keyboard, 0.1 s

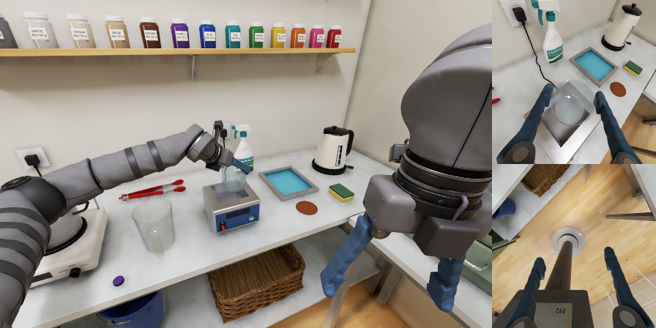R 181 281 174, 0 100 0, 99 0 -13, 124. L -42 379 684, 35 65 68, 89 0 -46, 88. Camera 594, 0 48 88, 100 0 0

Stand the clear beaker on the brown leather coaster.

L> d22 w3 e1 x9
